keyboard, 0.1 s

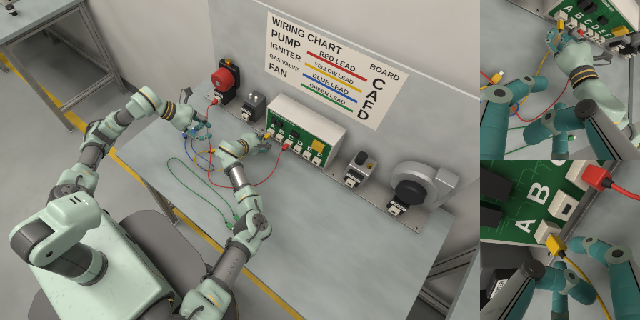R 68 973 695, 57 54 62, -34 84 -42, 31, tips 0 28 102, 19 10 147, -18 11 146. L -132 827 642, 74 67 7, 66 -75 6, 35, tips 0 -28 103, 21 -12 147, -21 -12 147. Base. Camera 1896, -3 85 52, 100 3 0

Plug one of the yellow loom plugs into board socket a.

R> f1 x1
